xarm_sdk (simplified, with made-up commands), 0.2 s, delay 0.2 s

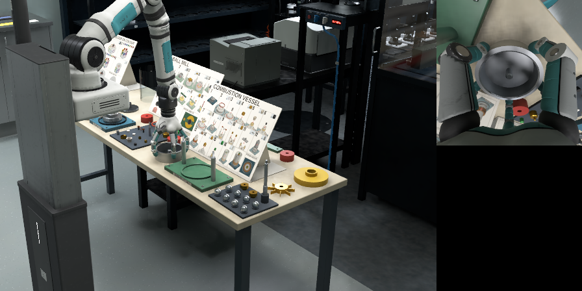R 460 107 887, 0 0 -100, 33 94 0, 112, tips 0 -64 147, 61 -21 147, 38 52 147, -38 52 146, -61 -20 147. Base. Camera -778 -1733 1855, 58 71 -40, 78 -63 1
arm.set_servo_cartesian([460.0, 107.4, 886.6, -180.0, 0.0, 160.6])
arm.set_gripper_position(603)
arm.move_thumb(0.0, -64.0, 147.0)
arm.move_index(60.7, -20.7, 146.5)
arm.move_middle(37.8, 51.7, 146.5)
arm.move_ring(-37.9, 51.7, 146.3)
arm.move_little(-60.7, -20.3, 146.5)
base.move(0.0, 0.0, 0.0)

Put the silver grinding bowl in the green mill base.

arm.set_servo_cartesian([459.7, 103.9, 964.3, -179.9, 0.0, 160.6])
arm.set_gripper_position(522)
arm.move_thumb(0.0, -36.7, 143.0)
arm.move_index(16.3, -5.8, 135.0)
arm.move_middle(10.3, 14.2, 135.0)
arm.move_ring(-10.0, 14.1, 134.8)
arm.move_little(-16.3, -5.5, 135.0)
